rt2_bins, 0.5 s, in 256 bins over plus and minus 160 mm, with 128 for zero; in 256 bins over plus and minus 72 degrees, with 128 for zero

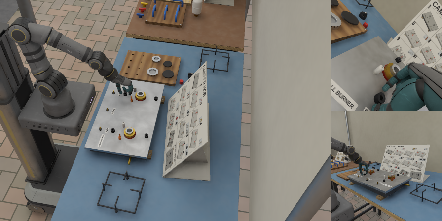R 372 65 59, 1 0 -100, 100 0 1, 16, tips 13 19 105, 13 59 105, 5 37 61. Base. Camera 713 -1008 1229, -9 65 -76, 98 17 3

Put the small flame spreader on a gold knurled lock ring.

0 128 129 153 127 129 129 203 128 128 128 128 128 128 128 128 128 128 128 128
